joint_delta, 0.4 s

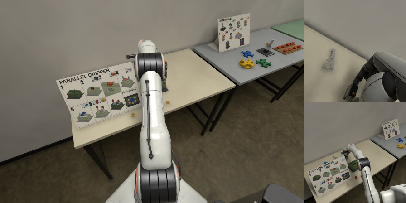R joints 44 52 61 4 34 -28, 689 -540 77, 1 -1 -100, 83 -56 1, 18, tips 22 40 176, 21 95 177, 9 63 90, -14 59 80, -31 59 73. Torso joints 511. Base. Camera -5 95 756, 45 -50 -74, -74 -67 0

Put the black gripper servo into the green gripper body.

R500472479468558504485t502524493i504477493m500501500r500501500l501500500
